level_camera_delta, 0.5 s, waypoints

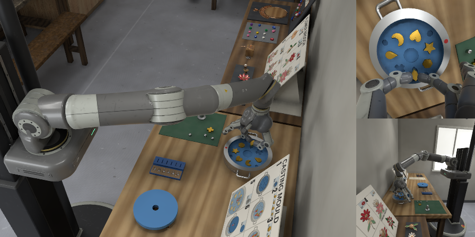R 276 1080 996, -3 100 2, -73 -4 68, 9, tips 0 -19 158, 30 110 167, 0 14 160, -30 113 167. Camera 1122, -1 69 72, 100 1 0

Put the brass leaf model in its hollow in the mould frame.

R501510501500496500491t500502499i500500500m500497499r500504497
